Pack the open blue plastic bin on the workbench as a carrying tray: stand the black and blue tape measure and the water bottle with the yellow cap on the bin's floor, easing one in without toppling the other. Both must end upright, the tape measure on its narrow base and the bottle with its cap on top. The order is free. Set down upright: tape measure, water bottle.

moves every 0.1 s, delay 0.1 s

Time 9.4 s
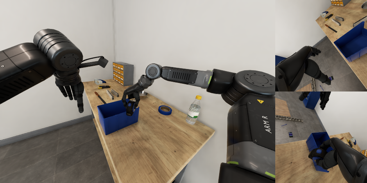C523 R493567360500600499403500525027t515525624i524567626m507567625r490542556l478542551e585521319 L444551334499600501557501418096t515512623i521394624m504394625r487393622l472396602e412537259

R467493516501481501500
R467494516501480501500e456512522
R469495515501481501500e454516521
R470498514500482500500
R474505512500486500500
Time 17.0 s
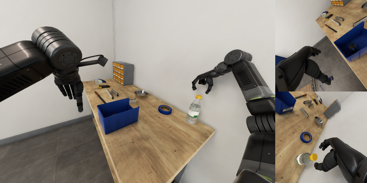C523 R604550388511599508444500583056t515511624i524582626m507582625r490540566l479539560e613550307 L444550333499600501557501418096t515512623i521394624m504394625r487393622l472396602e412536258

R501520499t500503500i500498500m500497500
R501517499t500505500i500495500m500495500
R500511498t500505500
R499505498t500504500i500494500m500495500
R499502498t500504500i500494500m500495500
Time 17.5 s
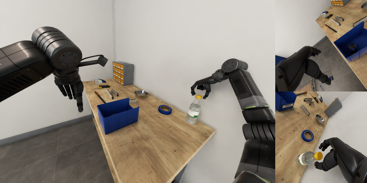C523 R604559388510599508445499583048t515515624i524578626m507578625r490540566l479539560e613559307 L444550333499600501557501418096t515512623i521394624m504394625r487393622l472396602e412536258

Rt500504500i500494500m500495500
Rt500504500i500494500m500495500
Rt500504500i500494500m500495500
Rt500504500i500494500m500496500
Rt500504500i500493500m500495500
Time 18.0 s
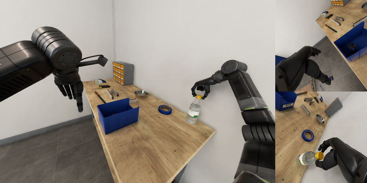C523 R604560388510599508444499583033t515521624i524569626m507570625r490540566l479539560e613560307 L444550333499600501557501418096t515512623i521394624m504394625r487393622l472396602e412536258

Rt500505500i500493500m500495500
Rt500502500i500498499m500495500
Rt500505499i499496499m500499500
Rt501515496i498492497m499495497r500500498l500500498
Rt502524493i498487496m499491496r500500497
